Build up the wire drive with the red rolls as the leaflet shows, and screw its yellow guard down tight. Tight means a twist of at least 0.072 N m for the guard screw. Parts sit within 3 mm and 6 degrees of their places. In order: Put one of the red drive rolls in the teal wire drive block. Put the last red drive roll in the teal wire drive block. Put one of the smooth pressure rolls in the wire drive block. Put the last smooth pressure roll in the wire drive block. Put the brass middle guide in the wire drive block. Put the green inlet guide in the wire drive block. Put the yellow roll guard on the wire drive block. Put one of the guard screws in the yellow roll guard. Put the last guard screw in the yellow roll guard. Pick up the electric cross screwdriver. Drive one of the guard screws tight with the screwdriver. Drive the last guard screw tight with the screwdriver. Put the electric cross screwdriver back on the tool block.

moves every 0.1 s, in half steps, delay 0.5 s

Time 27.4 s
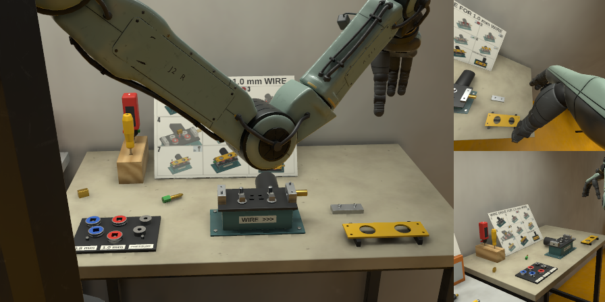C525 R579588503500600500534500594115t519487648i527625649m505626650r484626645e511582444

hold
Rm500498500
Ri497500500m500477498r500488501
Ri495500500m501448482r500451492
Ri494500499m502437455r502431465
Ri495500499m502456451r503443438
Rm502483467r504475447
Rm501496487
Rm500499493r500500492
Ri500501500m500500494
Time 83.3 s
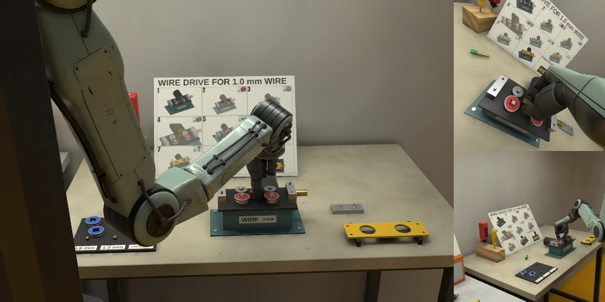C525 R515653523499600500501500600003t520540649i521570651m508554576r486551567e462611431

Rt499494500i499508499m500498508r500499506
Rt499499500i499504500m500496507r500499507
R500490500m500499507r500499506
R500472500t500501500i500499500m500500506r500499505
R493450502500498497500m500501504r500499503
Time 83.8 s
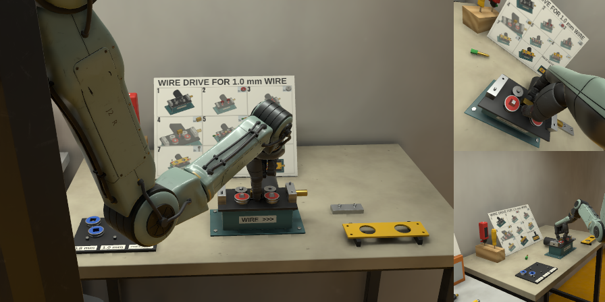C525 R515653523499600500501500600008t520537648i521573650m508554577r486551568e462611431

R484430508501494496500
R461438518503490492500t500499500i500501500
R431470532505484484500m500500501
R411504542508478481500
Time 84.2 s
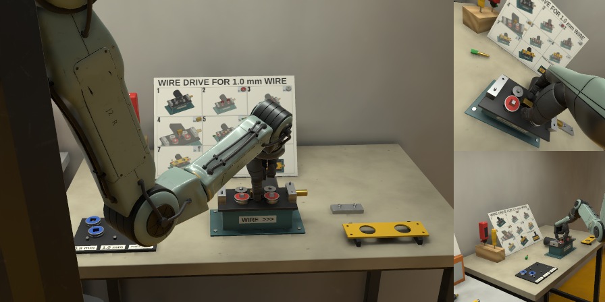C525 R515651523499600500501500600013t519533649i520580650m508552586r487549577e462611432

R408524542508476481500
R411532542509478479500
R411536542509478479500
R409538541509476482500
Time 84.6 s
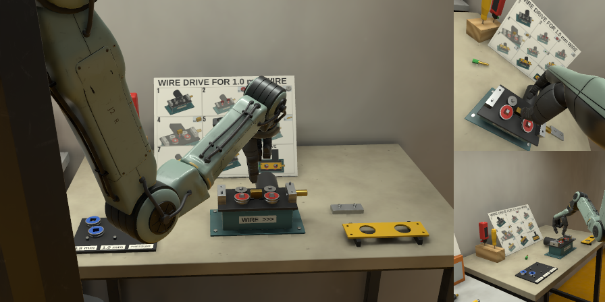C525 R509639526505600502495498600014t519533649i520580650m508552589r487548579e459611432

R409536541510476480500
R411538539510478480500
R412536540509478482500
R422536535508478483500
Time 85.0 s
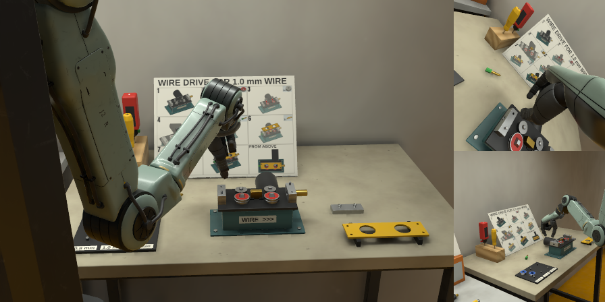C525 R489644536520597510477495597015t519532649i520580650m508552590r487548579e451613427

R439534529508482483500
R461532518507486488500
R482528506505490494500
R496520499502494497500
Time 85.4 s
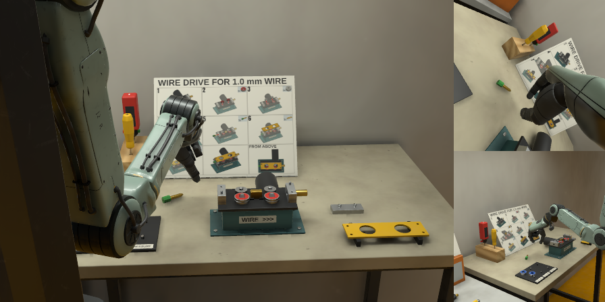C525 R470652545533592521460494591015t519532649i520580650m508552590r487548579e447613425

hold
R500502500
hold
hold
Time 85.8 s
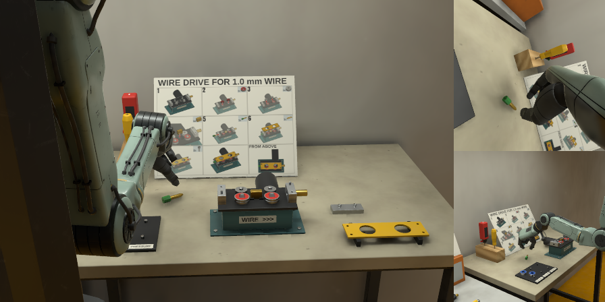C525 R458658551540587530448495585015t519532649i520580650m508552590r487548579e445614425

hold
hold
hold
R494510498
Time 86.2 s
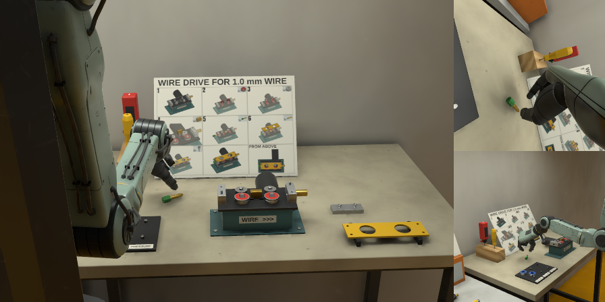C525 R458660551540586531447494584015t519532649i520580650m508552590r487548579e445614424

R488522493
R487528490500498500500
R489528494
R494530495
R497528498
R498524499
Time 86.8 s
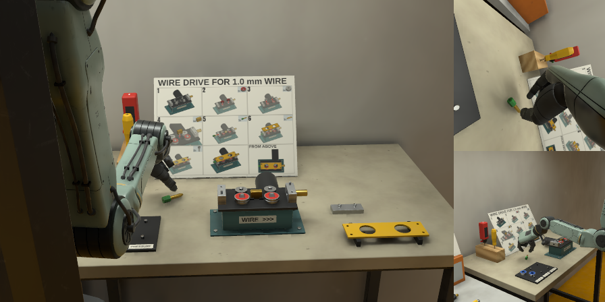C525 R456663550540586531447495584015t519532649i520580650m508552590r487548579e445614423

R498516499
R498508499
R501504498
hold
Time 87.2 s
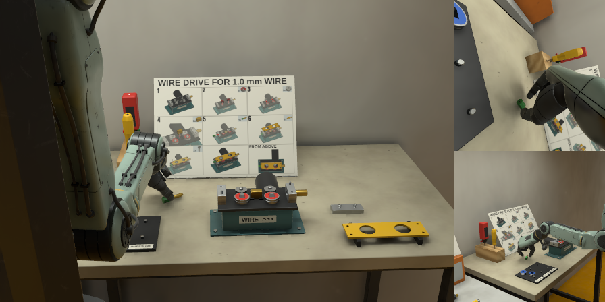C525 R455669549540586531446494584015t519532649i520580650m508552590r487548579e445614422

Rt502502500i500499500
Rt501505500i500496500
Ri500496500
Ri500495500
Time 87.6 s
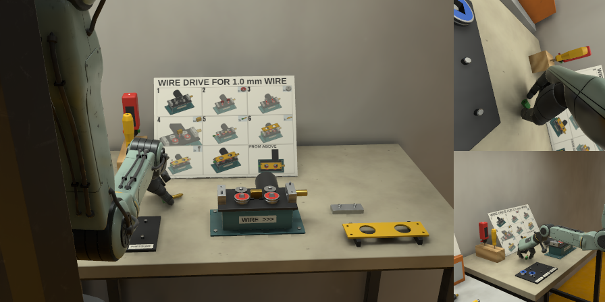C525 R455671549540586531446494584015t518533648i520580650m508552590r487548579e445614422

Rt502504500i501495500
Rt502504500i501495500
Rt502504500i501495500
Rt501505500i500495500
Rt502503499i500497499
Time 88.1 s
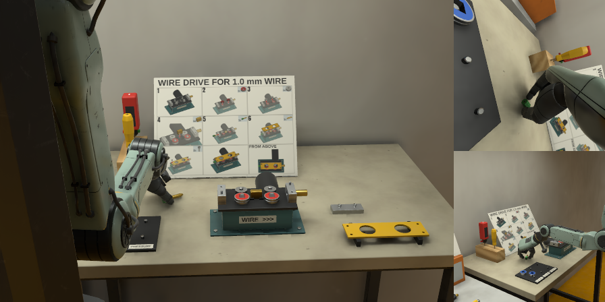C525 R455671549540586531446494584009t518536648i521576650m508552590r487548579e445614422

Rt502509497i501492497m500500497r500500498
Rt503515495i502487495m500499496r500500496
Rt503516495i502487495m500500496
Ri502486496m500500496r500500496
